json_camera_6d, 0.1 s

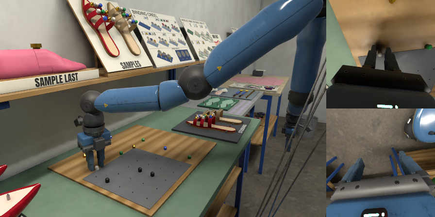R 747 225 1341, 0 96 28, -53 24 -81, 94. L -230 192 767, -6 94 34, 77 -18 62, 25. Base. Camera 1243, 0 -96 -28
{"right": {"position": [0.747, 0.225, 1.341], "rotation": [0.847, 0.146, -0.511, -0.532, 0.240, -0.812], "gripper": 0.094}, "left": {"position": [-0.230, 0.192, 0.767], "rotation": [-0.641, -0.294, 0.709, 0.766, -0.177, 0.618], "gripper": 0.025}, "base": [0.000, 0.000, 0.000]}

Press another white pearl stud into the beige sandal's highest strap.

{"right": {"position": [0.747, 0.225, 1.341], "rotation": [0.847, 0.146, -0.511, -0.532, 0.240, -0.812], "gripper": 0.094}, "left": {"position": [-0.230, 0.192, 0.766], "rotation": [-0.641, -0.294, 0.709, 0.766, -0.177, 0.618], "gripper": 0.000}, "base": [0.000, 0.000, 0.000]}
